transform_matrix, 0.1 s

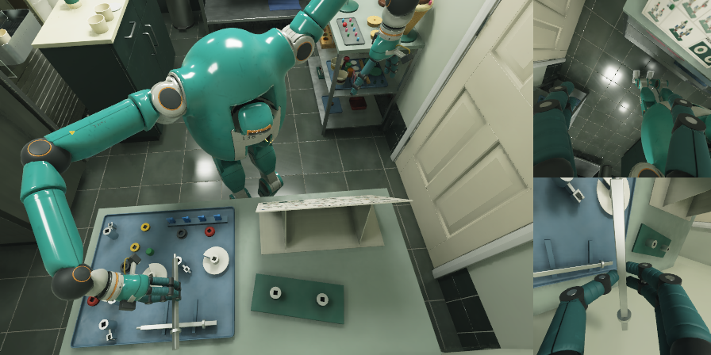R 469 -474 179, 34 50 -80, 21 78 59, 6, tips 0 -12 144, 12 11 146, -12 11 146. L 300 320 360, 0 0 -100, 0 -100 0, 126, tips 0 75 145, 12 -74 147, -12 -74 147. Base. Camera 703 -310 939, -44 26 -86, 55 84 -3
right matrix: -0.917 0.213 0.336 0.469 0.366 0.782 0.505 -0.474 -0.155 0.586 -0.795 0.179; gripper: 0.006; thumb: 0.000 -0.012 0.144; index: 0.012 0.011 0.146; middle: -0.012 0.011 0.146
left matrix: 1.000 -0.003 0.003 0.300 -0.003 -1.000 -0.001 0.320 0.003 0.001 -1.000 0.360; gripper: 0.126; thumb: 0.000 0.075 0.145; index: 0.012 -0.074 0.147; middle: -0.012 -0.074 0.147
base: 0.000 0.000 0.000

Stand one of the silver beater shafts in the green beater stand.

right matrix: -0.875 0.311 0.371 0.472 0.476 0.691 0.543 -0.466 -0.087 0.652 -0.753 0.186; gripper: 0.000; thumb: 0.000 0.014 0.129; index: 0.012 -0.011 0.135; middle: -0.012 -0.012 0.134
left matrix: 1.000 -0.003 0.003 0.300 -0.003 -1.000 -0.001 0.321 0.003 0.001 -1.000 0.360
